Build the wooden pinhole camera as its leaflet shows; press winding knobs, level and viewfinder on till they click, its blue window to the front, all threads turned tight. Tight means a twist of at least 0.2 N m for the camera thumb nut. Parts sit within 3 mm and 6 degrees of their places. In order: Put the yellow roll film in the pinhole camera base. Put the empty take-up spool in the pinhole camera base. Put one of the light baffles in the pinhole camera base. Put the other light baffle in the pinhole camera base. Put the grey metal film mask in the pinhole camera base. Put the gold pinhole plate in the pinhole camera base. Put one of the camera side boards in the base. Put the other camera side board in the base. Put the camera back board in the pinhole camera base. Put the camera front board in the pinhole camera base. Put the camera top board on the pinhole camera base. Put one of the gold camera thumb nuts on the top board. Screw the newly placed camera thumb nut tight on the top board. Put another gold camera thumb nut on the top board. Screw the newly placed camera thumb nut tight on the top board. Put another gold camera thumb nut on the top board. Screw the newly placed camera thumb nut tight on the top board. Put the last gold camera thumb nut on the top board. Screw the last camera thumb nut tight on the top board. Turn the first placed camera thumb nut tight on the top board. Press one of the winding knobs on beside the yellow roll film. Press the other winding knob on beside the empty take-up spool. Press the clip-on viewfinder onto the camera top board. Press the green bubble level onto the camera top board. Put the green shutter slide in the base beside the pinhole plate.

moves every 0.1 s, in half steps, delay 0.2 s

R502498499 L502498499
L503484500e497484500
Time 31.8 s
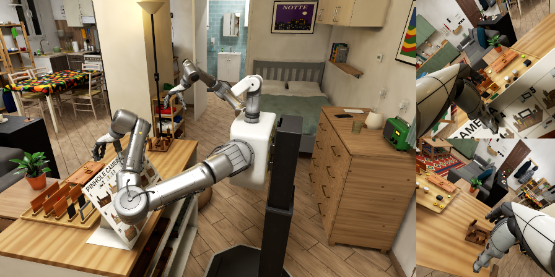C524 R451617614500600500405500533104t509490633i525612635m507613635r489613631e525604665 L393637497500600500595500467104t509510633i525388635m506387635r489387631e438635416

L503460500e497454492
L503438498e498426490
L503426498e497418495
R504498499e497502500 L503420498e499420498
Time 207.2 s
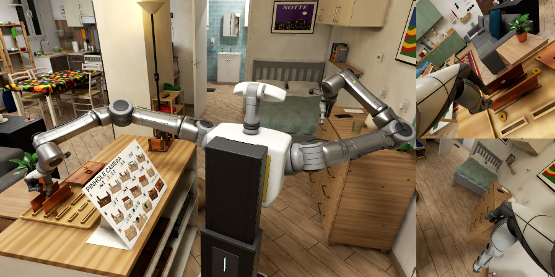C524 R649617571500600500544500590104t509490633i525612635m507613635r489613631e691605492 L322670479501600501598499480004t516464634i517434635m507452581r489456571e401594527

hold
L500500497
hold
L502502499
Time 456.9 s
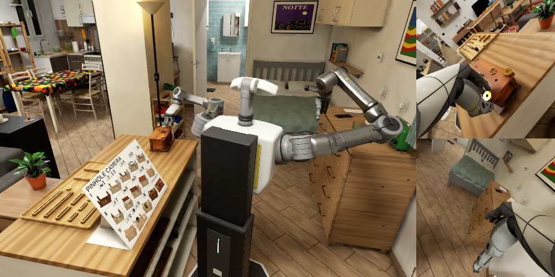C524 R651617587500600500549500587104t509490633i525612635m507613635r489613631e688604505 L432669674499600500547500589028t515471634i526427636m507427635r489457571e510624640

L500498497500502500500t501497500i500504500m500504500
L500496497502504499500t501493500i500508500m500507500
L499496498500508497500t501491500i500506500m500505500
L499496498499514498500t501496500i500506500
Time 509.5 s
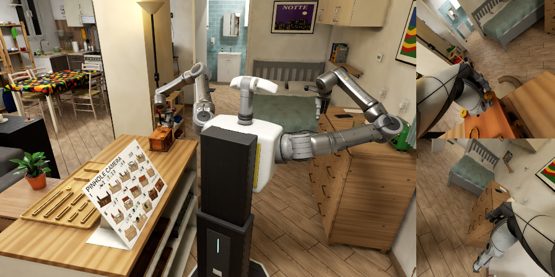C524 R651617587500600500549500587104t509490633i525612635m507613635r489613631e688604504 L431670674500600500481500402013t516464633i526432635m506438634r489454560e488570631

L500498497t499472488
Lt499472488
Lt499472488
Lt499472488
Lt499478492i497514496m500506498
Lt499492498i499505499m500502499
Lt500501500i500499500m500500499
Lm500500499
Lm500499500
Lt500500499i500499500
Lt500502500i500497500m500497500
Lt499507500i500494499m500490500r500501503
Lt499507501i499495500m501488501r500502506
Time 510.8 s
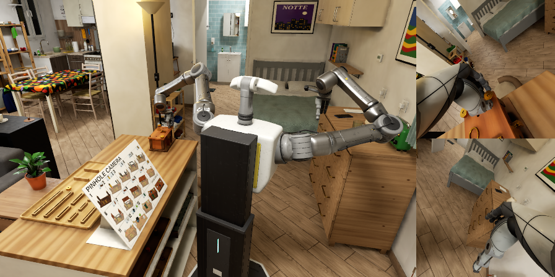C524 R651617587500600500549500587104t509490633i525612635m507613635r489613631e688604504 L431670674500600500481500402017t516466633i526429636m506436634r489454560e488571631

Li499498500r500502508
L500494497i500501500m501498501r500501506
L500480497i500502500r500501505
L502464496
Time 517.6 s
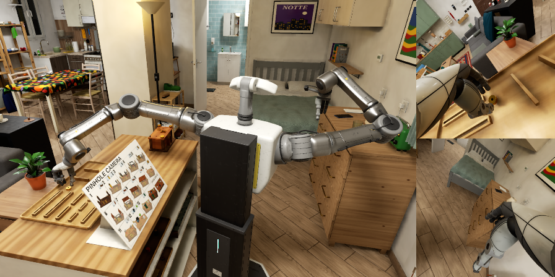C524 R651617587500600500549500587104t509490633i525612635m507613635r489613631e688604505 L321687521500600500598500481032t515473634i526426635m507425635r489457571e400599565

L500520497
hold
hold
hold
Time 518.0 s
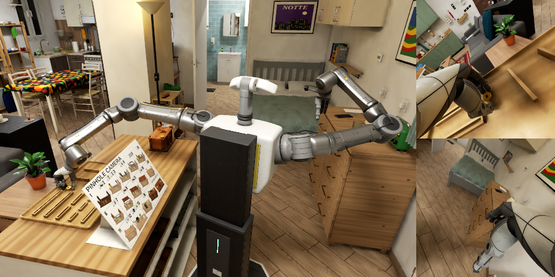C524 R650617587500600500549500587104t509490633i525612635m507613635r489613631e688604505 L321693522500600500598500481032t515473634i526426635m507425635r489457571e399601563

hold
Lt500499500i500501500m500501500
Lt501496500i500505500m500505500
hold
Lt501496500i500505500m500505500
Lt500497500i500505500m500505500
Lt500497500i500505500m500505500
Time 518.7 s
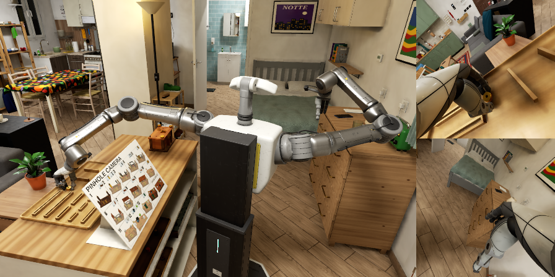C524 R650617587500600500549500587104t509490633i525612635m507613635r489613631e688604505 L321693522500600500598500481025t515470634i526430635m507429635r489457571e399601563

Lt500502500i500505500m499500500
Lt500498499i500501499m499502499
Lt501491498i499503499m500504498r500499498
Lt501486497i499504499m500506498r500500497
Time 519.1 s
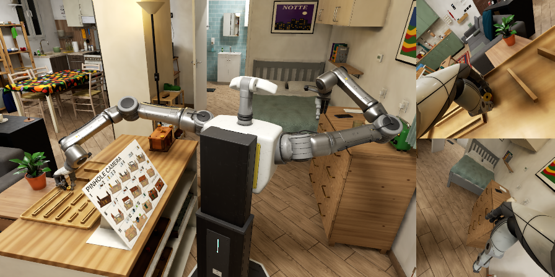C524 R650617587500600500549500587104t509490633i525612635m507613635r489613631e688604505 L321693522500600500598500481020t515469634i526434636m507433636r489457571e399601563

L500494497t501490498i499504499m500505498r500500497
L500476497t501490497i499505498m500506498r500500497
L500454497t501490498r500500497
L502430499t501490497r500500497
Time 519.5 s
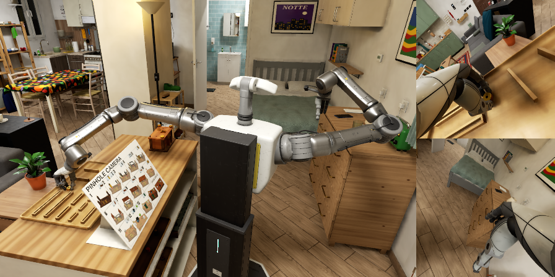C524 R650617587500600500549500587104t509490633i525612635m507613635r489613631e688604505 L321693522500600500598500481017t516467634i526434636m507433635r489457568e399601563

L502412499t501490498r500499497
L502402499500500500500t501489497r500499497
L500400497t501487496i499506498m499507497r500499497
L500410497t501485496m499508497
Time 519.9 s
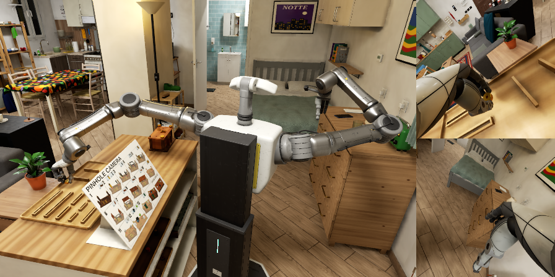C524 R650617587500600500549500587104t509490633i525612635m507613635r489613631e688604505 L321680522499600500598500481017t516467634i525435635m507434635r489456564e401597567

L500430497t501485496i499507498r500499498
L501460494t501485496
L499484496t500490498i499504499m500506498r500498499
Lt500490497
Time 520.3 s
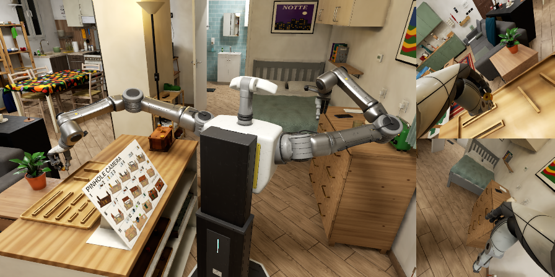C524 R651617587500600500549500587104t509490633i525612635m507613635r489613631e688604505 L322662522500600500598500481016t516467634i526435635m507434635r489455561e403593572

Lt500490497
L504498502500498500500t500490497
L519498521500492500500t500490497
L536498545500484500500t500490497
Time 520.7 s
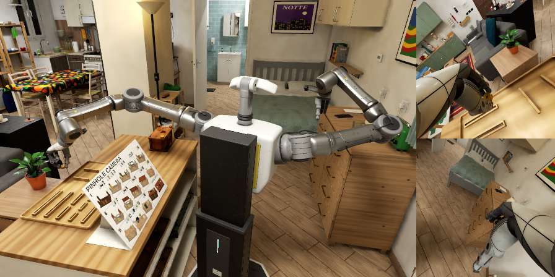C524 R650617587500600500549500587104t509490633i525612635m507613635r489613631e688604505 L321660522500600500598500481017t516467634i525435635m507433635r489453560e403592572

L554498570500478500500t500489497m500506497
L563498583500474500500t501487496i499506498m500507496
L567498590500472500500t501486496m499508496
L569498588499470498500t501485496i499507498e576476605
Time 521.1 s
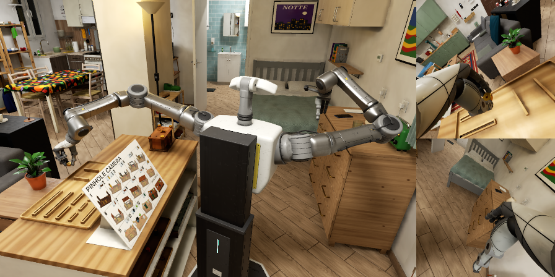C524 R650617587500600500549500587104t509490633i525612635m507613635r489613631e688604505 L328660530499600500600501490017t516467634i525435635m507434635r489453560e408589583

L569500588500470497500t501485496
L568500587500472497500t501485496
L567500590500472497500t501485496
L567498590499470498500t501485496
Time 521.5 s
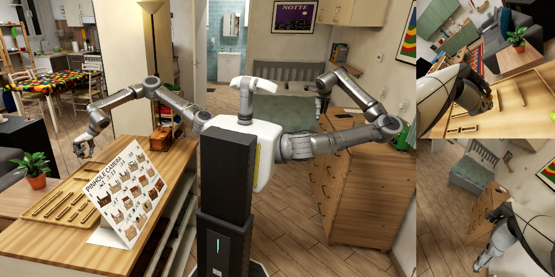C524 R651617587500600500549500587104t509490633i525612635m507613635r489613631e688604505 L341660548499600500599501511016t516467634i525435635m506434635r489453560e423584604

L567498590499470498500t500485495
L567498590499470498500t500485495
L567498590499472498500t500485495
L567500590499472498500t500486496
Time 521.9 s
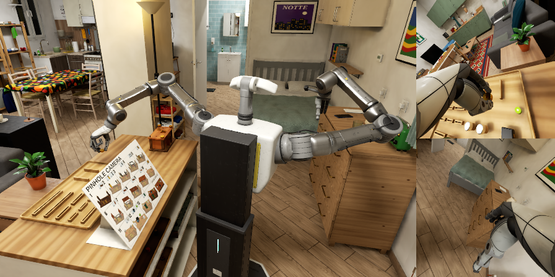C524 R651617587500600500549500587104t509490633i525612635m507613635r489613631e688604504 L355660567499600500595501531016t516467634i525435635m506434635r489453560e443583621

L569500588499470498500t500486496
L569500588499470498500t500485496
L566500588499470498500t500485496
L566500588500470497500t500485495e596572526
